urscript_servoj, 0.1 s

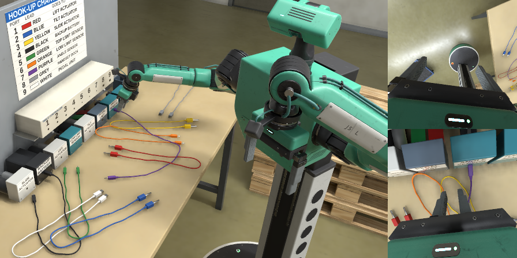R joints -44 41 55 103 48 -79 29, 237 -769 897, 18 -29 -94, -83 -56 1, 24. L joints 130 52 -94 95 119 -115 48, 505 318 1404, 0 0 -100, 0 -100 0, 110. Torso joints 718. Base. Camera 1088 761 1968, -54 -63 -56, -79 60 8
servoj([-0.7634, 0.7155, 0.9644, 1.8000, 0.8309, -1.3871, 0.5024]) # right
rq_move(200) # right
servoj([2.2741, 0.9109, -1.6341, 1.6526, 2.0717, -2.0124, 0.8434]) # left
rq_move(0) # left
set_torso([0.718])
set_base([0.000, 0.000, 0.0000])

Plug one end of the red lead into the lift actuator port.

servoj([-0.7319, 0.7186, 0.8904, 1.8926, 0.8001, -1.4188, 0.5742]) # right
rq_move(183) # right
set_base([0.000, 0.000, -0.0004])
